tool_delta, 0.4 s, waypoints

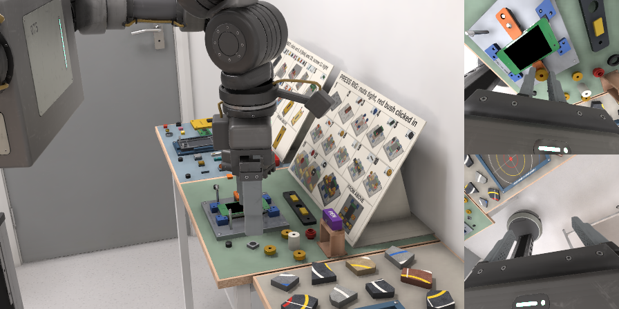R 9 357 693, 0 100 0, -2 0 -100, 110. L 9 633 1238, 0 100 0, 86 0 -52, 24. Base. Camera 699, -2 39 92, 100 5 0

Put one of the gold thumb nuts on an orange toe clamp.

R499500500500500500500 L500500497500500500476 B500500500
